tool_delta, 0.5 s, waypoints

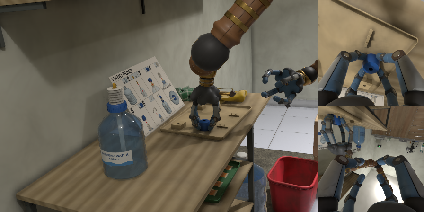R 419 451 1398, -77 -3 -63, 51 -62 -59, 60, tips 0 -40 179, 40 0 179, 0 39 179, -40 0 179. L 140 587 1427, -9 99 5, 57 10 -81, 50, tips 0 35 179, 34 0 179, 0 -34 179, -35 0 179. Camera 615, -3 32 95, 99 10 0

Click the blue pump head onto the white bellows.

R500500500500500500499t500500500i500501500m500500500r500500500 L500500499500500500482t500473486i462500478m500538478r536500479
